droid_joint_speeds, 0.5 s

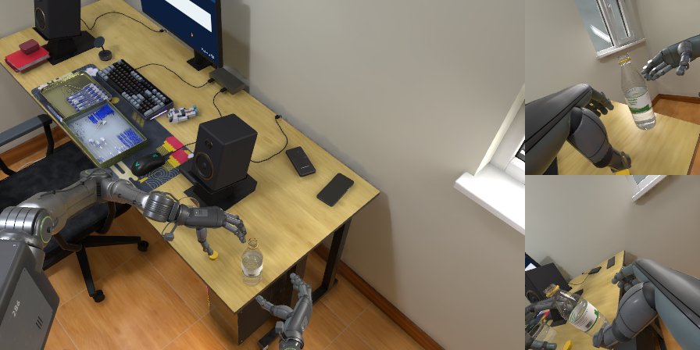R joints 69 -10 25 79 -63 -6, 726 263 117, -55 76 -34, 81 59 0, 102, tips 18 -5 148, 25 115 149, 5 116 149, -15 117 145, -34 117 126. L joints 1 54 135 25 -66 57, 560 424 89, 43 -16 -89, -89 -25 -38, 94, tips 18 0 148, 25 -112 149, 4 -111 149, -15 -112 145, -32 -109 129. Torso joints 594. Camera 670 -416 1415, 0 65 -76, 100 4 3

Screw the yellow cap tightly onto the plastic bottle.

[0.00, 0.00, -0.01, 0.00, 0.00, 0.00, 0.10, 0.000, 0.000, 0.000, 0.000, 0.000, 0.000, 0.000, 0.000, 0.000, 0.000, 0.000, 0.000, 0.000, 0.000, 0.000, 0.16, 0.30, -0.22, 1.01, -0.16, -0.97, 0.18, 0.000, 0.000, 0.000, 0.000, 0.000, 0.000, 0.000, 0.000, 0.000, 0.000, 0.000, 0.000, 0.000, 0.000, 0.000, 0.000]
